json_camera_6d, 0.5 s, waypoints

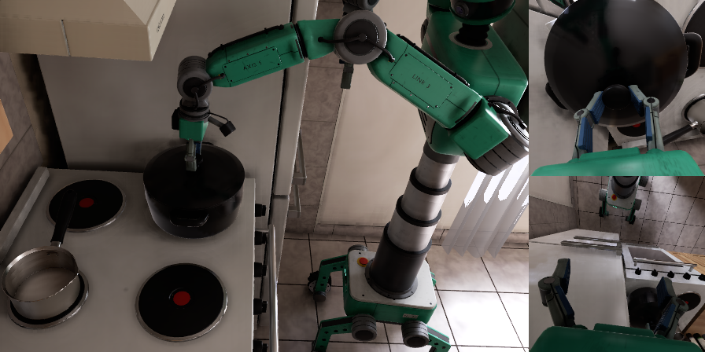R 206 -260 1168, -7 76 65, -10 64 -76, 116. L -169 -39 1075, -12 75 65, -10 64 -76, 38. Camera 846, 7 -76 -65
{"right": {"position": [0.206, -0.260, 1.168], "rotation": [0.993, 0.117, -0.033, -0.101, 0.645, -0.758], "gripper": 0.116}, "left": {"position": [-0.169, -0.039, 1.075], "rotation": [0.988, 0.152, 0.002, -0.097, 0.644, -0.759], "gripper": 0.038}}

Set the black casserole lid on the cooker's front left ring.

{"right": {"position": [0.206, -0.260, 1.168], "rotation": [0.993, 0.117, -0.032, -0.101, 0.644, -0.759], "gripper": 0.116}, "left": {"position": [-0.168, -0.058, 1.058], "rotation": [0.988, 0.153, 0.002, -0.098, 0.643, -0.759], "gripper": 0.000}}
